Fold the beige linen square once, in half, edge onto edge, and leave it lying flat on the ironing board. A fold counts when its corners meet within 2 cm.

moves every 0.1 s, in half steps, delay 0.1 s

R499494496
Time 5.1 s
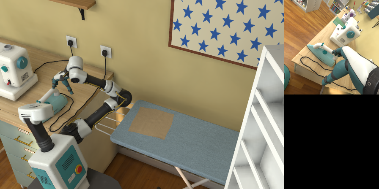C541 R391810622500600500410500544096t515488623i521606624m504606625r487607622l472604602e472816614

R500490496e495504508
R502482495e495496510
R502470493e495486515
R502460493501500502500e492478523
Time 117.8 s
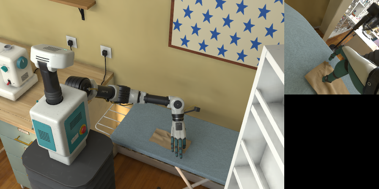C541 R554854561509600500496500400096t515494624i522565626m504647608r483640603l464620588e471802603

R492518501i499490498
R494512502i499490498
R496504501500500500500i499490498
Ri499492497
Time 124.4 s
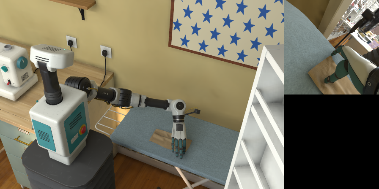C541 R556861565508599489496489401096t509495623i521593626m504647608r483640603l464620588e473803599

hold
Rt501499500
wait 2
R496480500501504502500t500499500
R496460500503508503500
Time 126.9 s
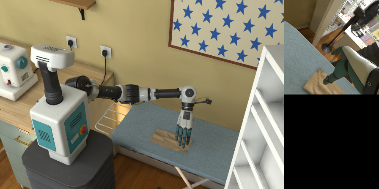C541 R560832558502600496479496402096t512489623i521603625m504620623r487615619l469610598e484795595

Rm500490502l501497502
hold
hold
hold
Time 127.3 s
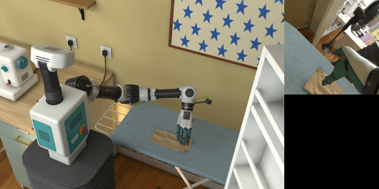C541 R560832558502600496479496402096t515488623i521603625m504607626r488607621l472605602e484795595

hold
hold
hold
hold
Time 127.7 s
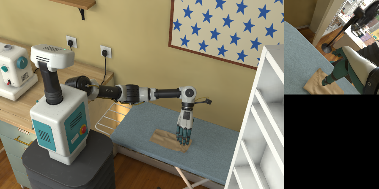C541 R560832558502600496479496402096t515488623i521603625m504606626r488607621l472605602e484795595

hold
hold
hold
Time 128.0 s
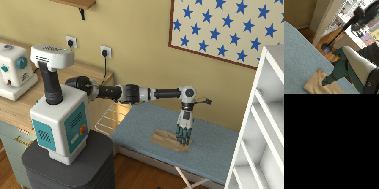C541 R560832558502600496479496402096t515488623i521603625m504606626r488607621l472605602e484795595

hold
hold
hold
hold
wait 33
done
